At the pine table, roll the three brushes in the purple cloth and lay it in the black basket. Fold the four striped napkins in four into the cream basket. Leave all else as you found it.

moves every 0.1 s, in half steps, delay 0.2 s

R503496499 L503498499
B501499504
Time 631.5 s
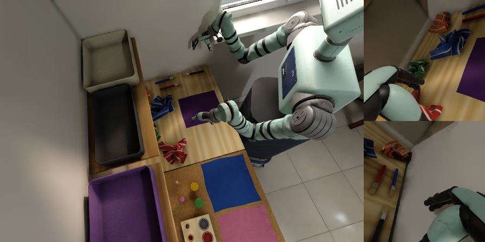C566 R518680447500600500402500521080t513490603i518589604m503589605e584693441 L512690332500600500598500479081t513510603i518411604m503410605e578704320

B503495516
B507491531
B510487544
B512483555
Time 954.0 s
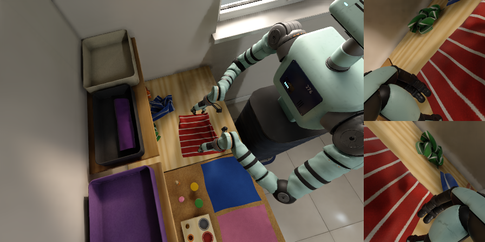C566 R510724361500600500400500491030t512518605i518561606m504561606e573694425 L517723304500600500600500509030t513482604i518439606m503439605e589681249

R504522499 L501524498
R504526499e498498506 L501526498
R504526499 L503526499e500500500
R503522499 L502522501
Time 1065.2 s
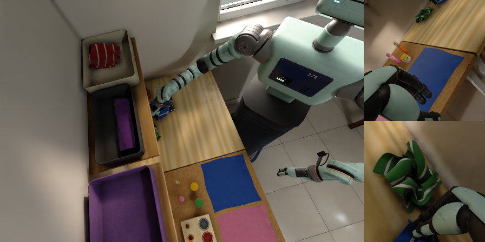C566 R445727357499600500415499448000t511532606i516543606m504544606e518684419 L603700269500600500600500497024t512479605i518442606m503442606e699653267

R545482479500494500500
R545486479501494498500
R544490475501494498500
R546494471500496500500
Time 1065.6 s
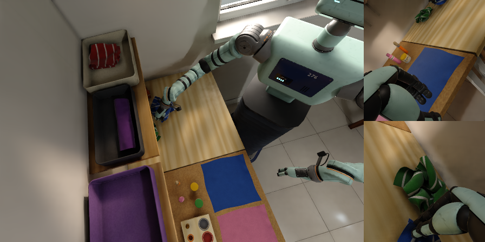C566 R453724353499600500417499445000t511532606i516543606m504544606e521686420 L603700269500600500600500497024t512479605i518442606m503442606e699653267

R546496469498496499500e522518486
R548496470498494499500
R548496470500494500500
R549496468
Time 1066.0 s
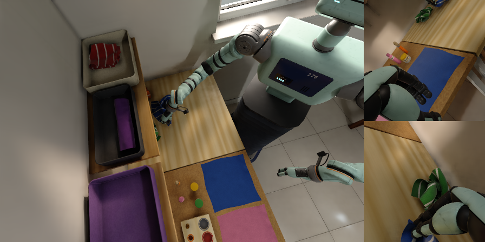C566 R464723346500600499419499441000t511532606i516543606m504544606e525689419 L603700269500600500600500497024t512479605i518442606m503442606e699653267

R546496469501496498500
R544498469
R543498462500500500500
R541500453500506500500
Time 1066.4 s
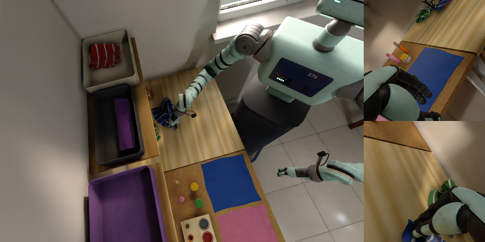C566 R475723339500600500421500438000t511532606i516543606m504544606e529692416 L603700269500600500600500497024t512479605i518442606m503442606e699653267

R541502448498508499500
R541502448498508499500
R541502448500508500500
R538502450500510500500
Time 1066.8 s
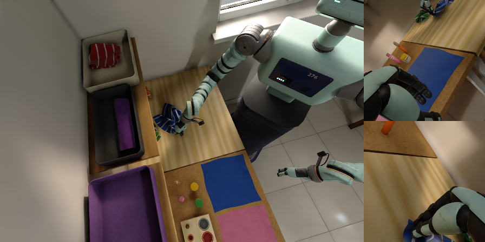C566 R484724328500600499419500442000t511532606i516543606m504544606e533696407 L603700269500600500600500497024t512479605i518442606m503442606e699653267

R531504458500508500500
R522504465500506500500
R517504468500506500500
R515504467499506502500
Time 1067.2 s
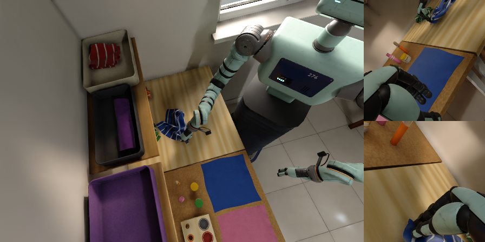C566 R491725317500600500415500447000t511532606i516543606m504544606e538698397 L603700269500600500600500497024t512479605i518442606m503442606e699653267

R517506470e495496477
R519504468498504499500e483492482
R517504470498506499500e489492477
R515506469500506500500e492492474
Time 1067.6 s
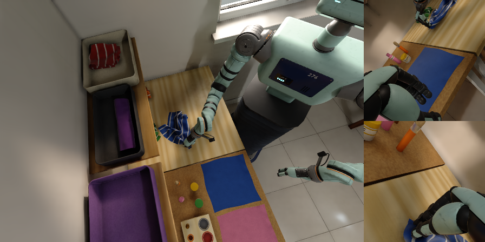C566 R495727310499600500413499450000t511532606i516543606m504544606e539698390 L604700269500600500600500497024t512479605i518442606m503442606e699653268

R514508477500504500500e489494483
R512508489e491496495
R512510496498502499500e497498497
R510510495
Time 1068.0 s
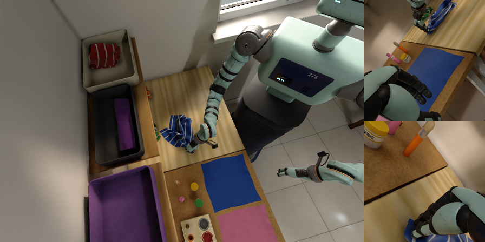C566 R498729304499600500411499454000t511532606i516543606m504544606e537697386 L603700269500600500600500497024t512479605i518442606m503442606e699653268

R510508497500502500500
R509506499
R511506499
R510506501
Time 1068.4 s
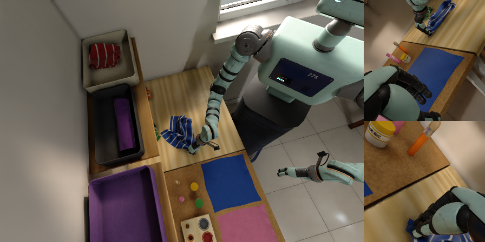C566 R500731302499600500411499455000t511532606i516543606m504544606e537697385 L603700269500600500600500497024t512479605i518442606m503442606e699653268

hold
hold
hold
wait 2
R501498504
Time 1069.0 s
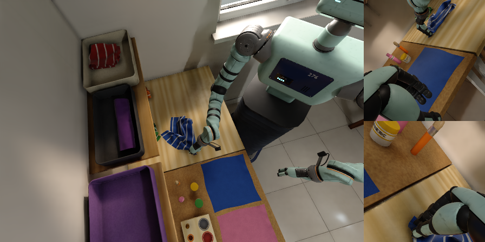C566 R502733302499600500411499455000t511532606i516543606m504544606e539697385 L603700269500600500600500497024t512479605i518442606m503442606e699653268

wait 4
Rt503515495i501491496m500496498
Rt502503498i502503500m500504499
Rt502491499i501512500m500511499
Rt501490498i500514500m500515500
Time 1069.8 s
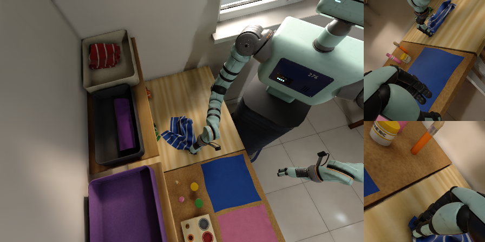C566 R502733302499600500411499455000t511532606i516543606m504544606e539697386 L603700269500600500600500497024t512479605i518442606m503442606e699653268

Rt501487498i500516499m500513500
Rt500492499i500510499m500507500
Ri500505500
hold
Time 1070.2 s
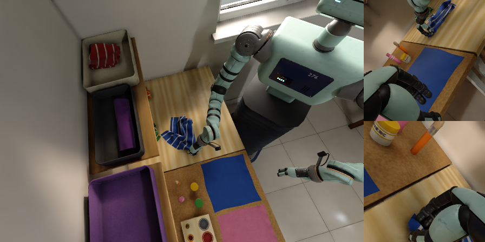C566 R502733302499600500411499455019t513524605i518554605m504557605e539697386 L603700269500600500600500497024t512479605i518442606m503442606e699653268

hold
hold
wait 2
R497486503
R496476505500498500500
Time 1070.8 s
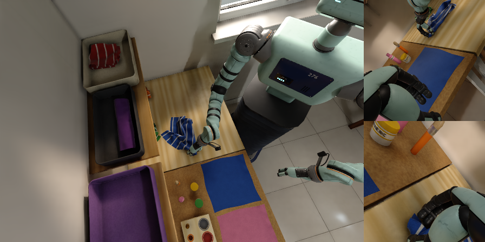C566 R502733302499600500411499455027t513519604i518559605m504559605e539697386 L603700269500600500600500497024t512479605i518442606m503442606e699653268

R496474505
R492472506500498500500
R475472517500494500500
R456472529500494500500
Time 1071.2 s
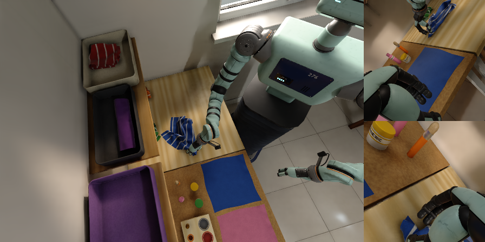C566 R501728303499600500411499454027t513519604i518559605m504559605e538697385 L603700269500600500600500497024t512479605i518442606m503442606e699653268

R448472535500494500500
R447474537500494500500e461488529
R441484543500492500500
R433494547500492500500
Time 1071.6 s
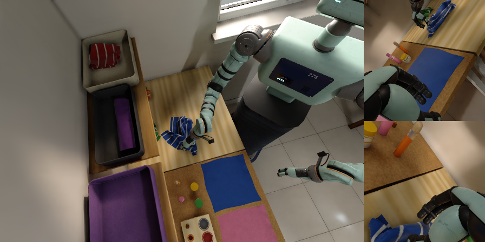C566 R492723309500600500413499450027t513519604i518559605m504559605e534696389 L603700269500600500600500497024t512479605i518442606m503442606e699653268

R430498550500492500500
R431500553500492500500
R431502553498492499500
R431502553498492499500
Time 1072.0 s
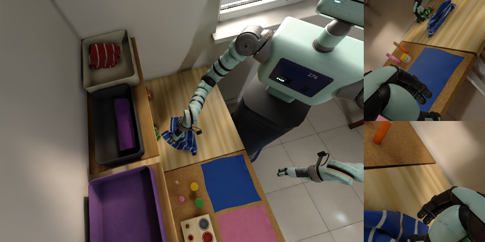C566 R477722319500600500417500445027t513519604i518559605m504559605e525692398 L603700269500600500600500497024t512479605i518442606m503442606e699653268

R432500551500494500500
R437500548500494500500
R463498530499496502500
R488498511
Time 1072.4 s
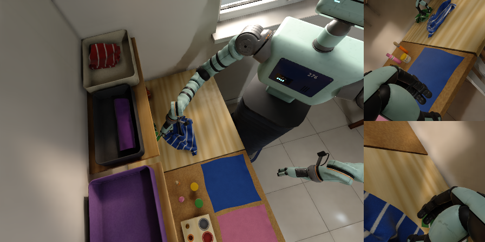C566 R462723330500600500420500440027t513519604i518559605m504559605e518687407 L603700269500600500600500497024t512479605i518442606m503442606e699653268

hold
R502496501500500500500
hold
hold
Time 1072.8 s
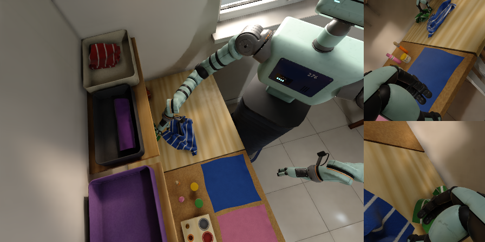C566 R458723333500600499421499439027t513519604i518559605m504559605e515685409 L603700269500600500600500497024t512479605i518442606m503442606e699653268

R496524505500502500500
R491548508500504500500
R494540504
R499524502
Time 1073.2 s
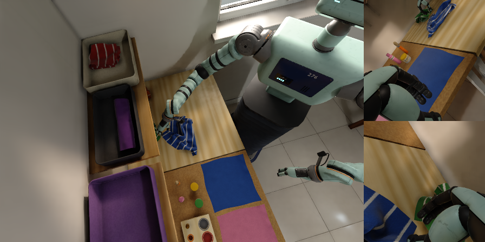C566 R458725333500600500420500439027t513519604i518559605m504559605e516685409 L603700269500600500600500497024t512479605i518442606m503442606e699653268

R499518502
R499514502
R502506501
hold
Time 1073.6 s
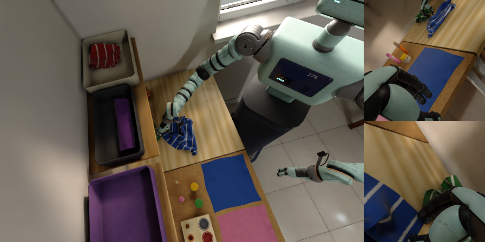C566 R457733334500600500420500440027t513519604i518559605m504559605e517686408 L603700269500600500600500497024t512479605i518442606m503442606e699653268

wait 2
Rt500504500i500495500m500496500
hold
Rt500504500i500495500m500496500
Rt500504500i500495500m500496500
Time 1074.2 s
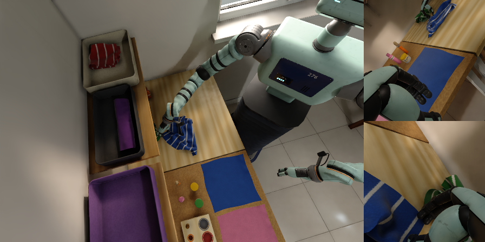C566 R457733333500600499420499440024t512521604i518557605m504558605e517686408 L603700269500600500600500497024t512479605i518442606m503442606e699653268

Ri500495500m500496500
Rt500503500i500495500m500496500
Rt500503500i500494500m500495500
Rt500504500i500494500m500496500
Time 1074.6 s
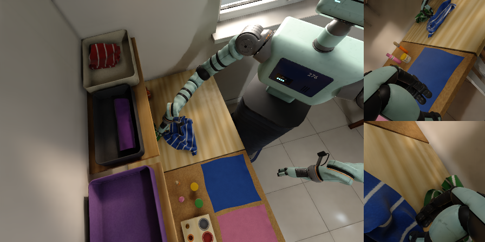C566 R457733333500600499420499440015t513525604i517552605m504553605e517686408 L603700269500600500600500497024t512479605i518442606m503442606e699653268

Rt500504500i500494500m500495500
Rt500504500i500494500m500495500
Rt500504500i500494499m500495500
Rt500504500i500494498m500495500
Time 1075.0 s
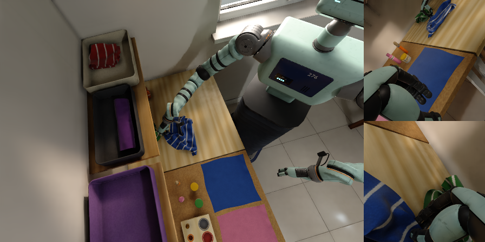C566 R457733333500600499420499440005t513529604i518546606m504548605e517686408 L603700269500600500600500497024t512479605i518442606m503442606e699653268

Rt500504500i500495498m500495500
Rt500505500m500495500
Rt500501500m500494500
Rt500506498m500498499
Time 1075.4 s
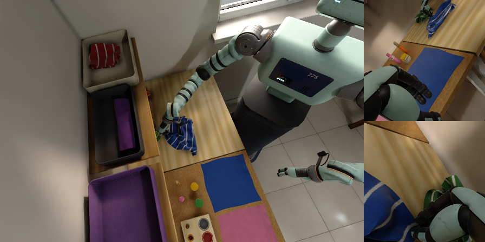C566 R457733333500600499420499440000t513530605i518542605m504543606e517686407 L603700269500600500600500497024t512479605i518442606m503442606e699653268

Rt501512497i499493498m500497498
Rt501514495i499492497m500497497
Rt501514496
hold
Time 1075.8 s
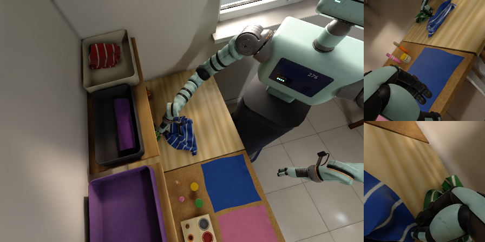C566 R457733333500600499420499440000t513530605i518542605m503541606e517686407 L603700269500600500600500497024t512479605i518442606m503442606e699653268

R501496503
R501484503
R501474503
R503470503
R503476503
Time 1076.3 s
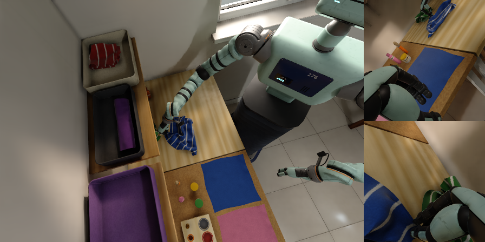C566 R457731333500600500420500440000t512531605i518542605m503542606e517686408 L603700269500600500600500497024t512479605i518442606m503442606e699653267

hold
hold
R500496500
hold
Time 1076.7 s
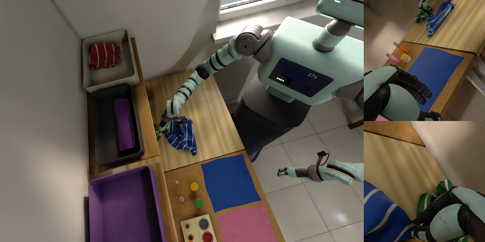C566 R457728334500600500420500440000t512531605i518542605m503542606e516686409 L603700269500600500600500497024t512479605i518442606m503442606e699653268

R510490508500502500500
R525478519500506500500
R533470526500508500500
R535468527500508500500
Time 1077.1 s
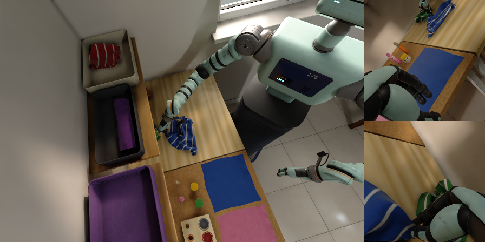C566 R459727335500600500419500441000t513531605i518542605m503542606e517686409 L603700269500600500600500497024t512479605i518442606m503442606e699653268

R541472529500512500500
R550480534500516500500e532512530
R557484536501518498500
R559484537501518498500
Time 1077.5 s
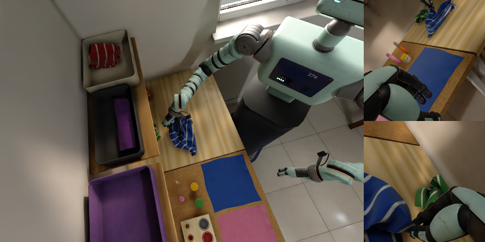C566 R467721341499600499414499448000t513531605i518542605m503542606e522688416 L603700269500600500600500497024t512479605i518442606m503442606e699653268

R545488528500514500500
R523494514
hold
hold
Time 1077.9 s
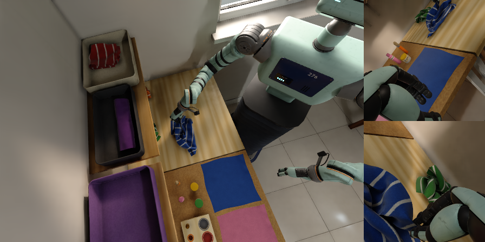C566 R478718347499600499409499458000t513531605i518542605m503542606e531691421 L604700269500600500600500497024t512479605i518442606m503442606e699653268

hold
hold
hold
hold
R500498500
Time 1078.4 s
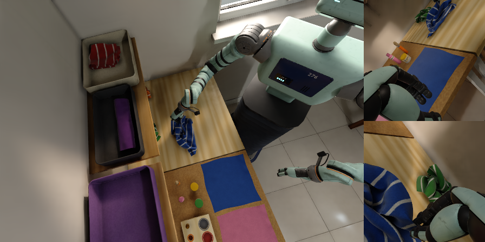C566 R478718347500600499409499458000t513531605i518542605m503542606e531692422 L603700269500600500600500497024t512479605i518442606m503442606e699653268

R501498498 B500500499
R501498496 B500501497
R501498496500498500500 B500501496
R502496494 B501501495
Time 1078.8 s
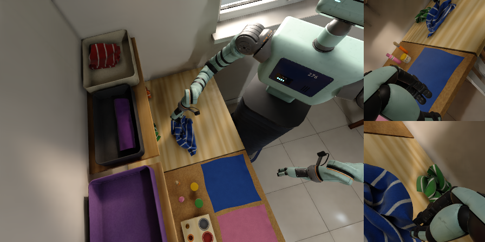C566 R478718347500600499409499458000t513531605i518542605m503542606e531692421 L603700269500600500600500496024t512479605i518442606m503442606e699653267

R501496492500496500500 B501502494
R499498489 B501502492
R503498486500496500500 B501502491
R503498486500496500500 B501502490
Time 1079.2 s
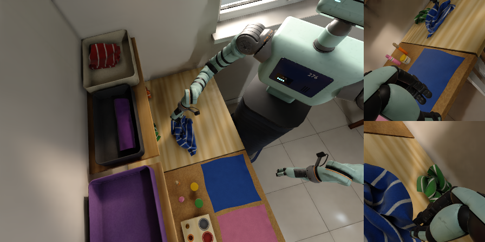C566 R478718347500600500409500458000t513531605i518542605m503542606e531692421 L602700269500600500600500495024t512479605i518442606m503442606e698653266

R503496486500496500500 B501502489
R501496484500496500500 B501503487
R501498479500494500500 B501504486
R503496478500494500500 B501504485
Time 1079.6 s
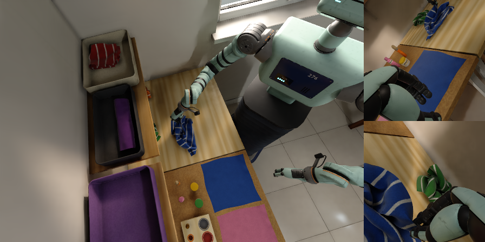C566 R478718347500600500409500458000t513531605i518542605m503542606e532692420 L599700268500600500600500491024t512479605i518442606m503442606e695653262

R503496478500494500500 B501503485
R502498475498494499500 B501503484
R502498475498492499500 B502504482
R502498475500492500500 B502505481
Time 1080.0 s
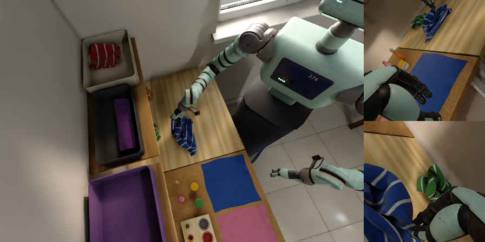C566 R478718347500600500409500458000t513531605i518542605m503542606e534692419 L595700268500600500599500487024t512479605i518442606m503442606e691653258

R501498471500492500500 B502505481
R504496470499492502500 B502505480
R503496472499492502500 B502505479
R503496472498492499500 B502505479
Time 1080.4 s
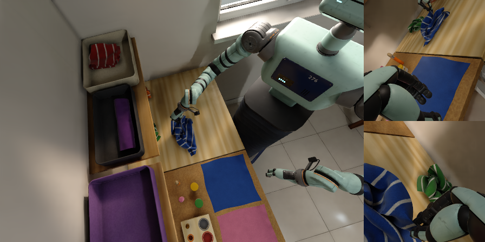C566 R478719347500600500409500458000t513531605i518542605m503542606e535692418 L590700267500600500598500481024t512479605i518442606m503442606e685653252

R502496469498492499500 B502505478
R503498467500490500500 B502505477
R503496467500490500500 B502505477
R503496467500490500500 B502505477
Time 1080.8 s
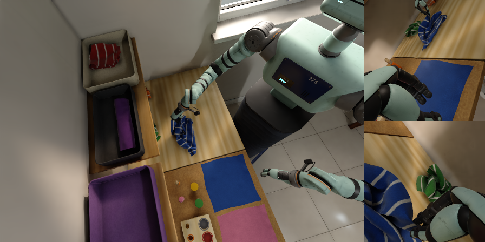C566 R478719347500600500409500458000t513531605i518542605m503542606e538691417 L585700267500600500597500474024t512479605i518442606m503442606e679653245

R503498465500490500500 B502506476
R503498465498492499500 B502506476
R503496465498492499500 B502505476
R503496465499490502500 B502505476
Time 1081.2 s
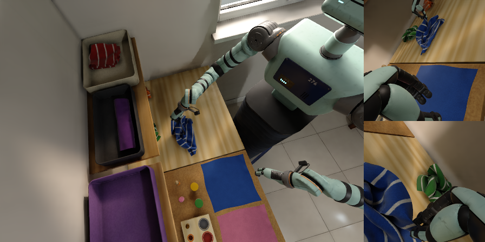C566 R478719347500600500409500458000t513531605i518542605m503542606e540691416 L579700268500600500595500467024t512479605i518442606m503442606e671653239

R501498466499490502500 B502506475
R501496465500490500500 B502506475
R504496463500490500500 B503506476
R503496465500490500500 B503506476
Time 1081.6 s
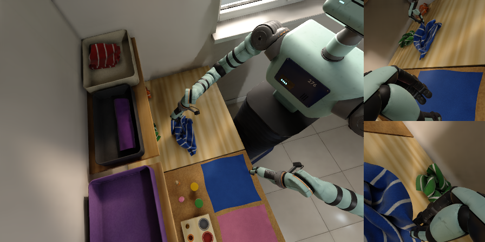C566 R478719348500600500409499459000t513531605i518542605m503542606e542690415 L572700269500600500592500460024t512479605i518442606m503442606e662653233

R503498467500490500500 B502506476
R503496467498490499500 B502505476
R505496468498492499500e484492484 B502505477
R503498467500492500500 B502505477
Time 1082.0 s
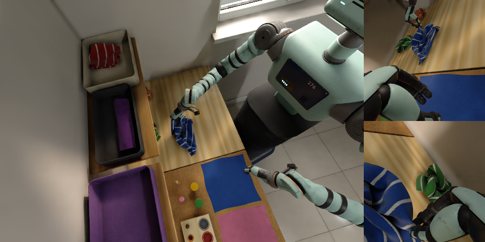C566 R478718348500600500409500458000t513531605i518542605m503542606e544689413 L566700269500600501589500454024t512479605i518442606m503442606e653653227

R502498469499490502500 B502505478
R502496469499490502500 B502505478
R501496471500492500500 B502505479
R503498472498492499500 B502505480
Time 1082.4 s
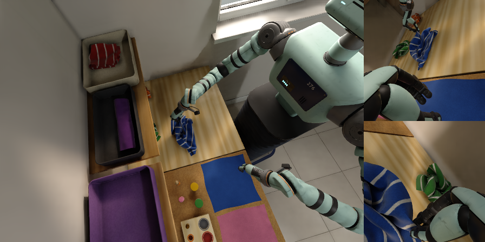C566 R478719348499600500409499458000t513531605i518542605m503542606e546688413 L561700271500600500585500448024t512479605i518442606m503442606e644653223

R503496472498492499500 B502505480
R503496473500494500500 B502505481
R502496475500494500500 B501504482
R502496475500492500500 B501504483
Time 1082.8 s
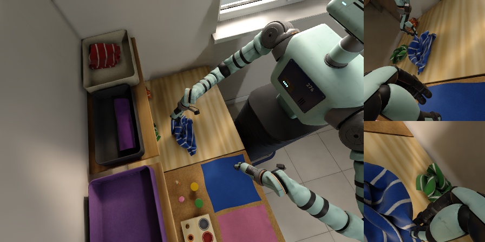C566 R478719348500600500409500459000t513531605i518542605m503542606e548687411 L556700273500600501582500442024t512479605i518442606m503442606e636653220

R503498478500494500500 B502504484
R503496480499494502500 B502503485
R500496481499494502500 B501503486
R501498484498496499500 B501503487
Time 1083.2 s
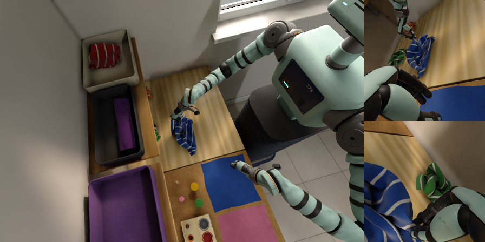C566 R478718348500600500409500459000t513531605i518542605m503542606e549686409 L552700275500600500579500438024t512479605i518442606m503442606e629653217

R503498484498496499500 B501503488
R503496484500494500500 B501503489
R503496486 B501502490
R501498490500498500500 B501502491
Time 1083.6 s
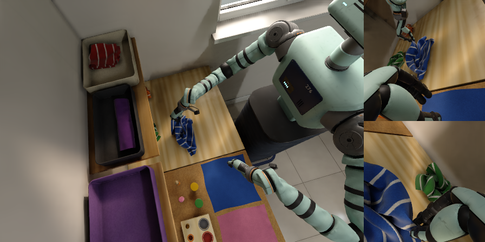C566 R478719348500600499409500459000t513531605i518542605m503542606e550686409 L549700276500600501576500435024t512479605i518442606m503442606e624653216

R501498492500498500500 B500502493
R502496494500498500500 B500501494
R503496497500498500500 B501501495
R503496499 B500501497
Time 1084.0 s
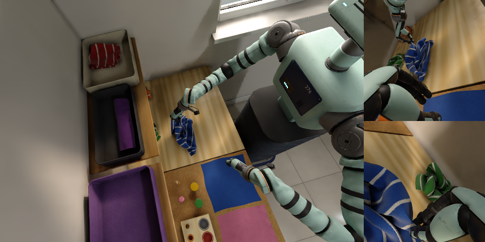C566 R478719348500600500409500459000t513531605i518542605m503542606e551685408 L547700277500600501574500433024t512479605i518442606m503442606e620653215

R501498498 B500501498
hold
R502496501
hold
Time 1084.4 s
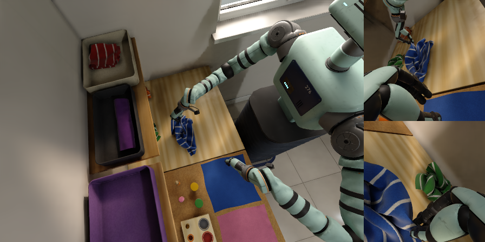C566 R478719348500600500409500460000t513531605i518542605m503542606e552685408 L546700277500600501574500432024t512479605i518442606m503442606e618653214

hold
hold
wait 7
L480506514500488500500
L461518527500474500500t500502500i500498500m500498500
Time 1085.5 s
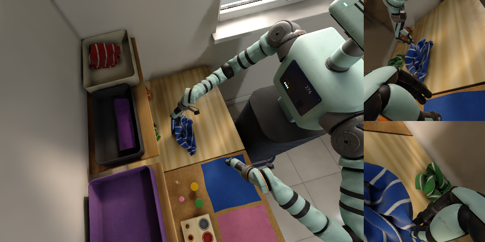C566 R478718348500600500409500460000t513531605i518542605m503542606e552685408 L546700277500600501574500432024t512479605i518442606m503442606e618653214

L456520531500470500500
L456518529499470502500
L456518529497470501500
L456518531497470501500
